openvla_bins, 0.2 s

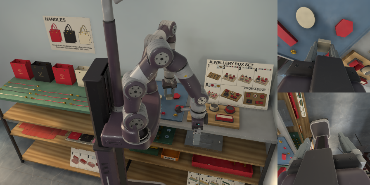R 269 198 1222, 5 82 57, -15 57 -81, 94. L 211 19 1809, 6 82 57, 100 -9 2, 40. Base. Camera 1122, -6 -82 -57

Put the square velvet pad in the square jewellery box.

128 128 128 128 128 128 255 140 116 112 128 134 132 100 128 128 128
